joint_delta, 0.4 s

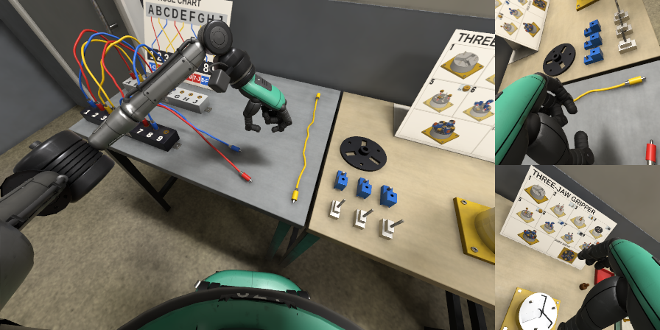R joints 70 124 -26 114 -78 88 -148, 297 -500 422, 1 0 -100, 86 -51 1, 96, tips 15 -12 123, 21 106 124, 4 106 125, -13 107 122, -28 104 102. L joints 63 25 -50 94 82 -85 -30, 465 -8 136, -8 0 -100, -5 100 0, 14, tips 17 -26 106, 18 -67 108, 6 -43 74, -10 -40 66, -21 -39 59. Torso joints 251. Base. Head 5 48. Camera 127 7 472, 57 6 -82, 8 -100 -1

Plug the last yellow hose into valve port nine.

L473373434364590414438501t500500501i500500500m500500500r500500500l499500500 B500500500 E500500
